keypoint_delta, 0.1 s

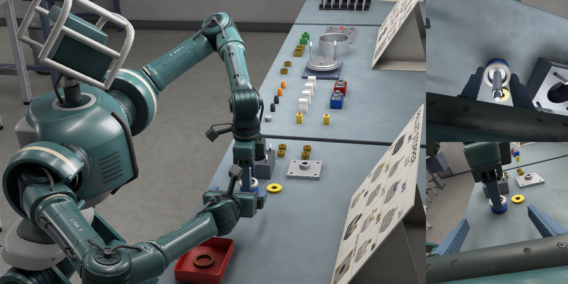R 3 880 1431, 23 29 93, 97 0 -23, 105. L 27 902 1527, 0 100 0, 23 0 97, 46. Base. Camera 943, -3 46 89, 100 7 0

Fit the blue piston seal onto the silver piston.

R500500500500500500500500500 L500501500498500490502500509 B500500500
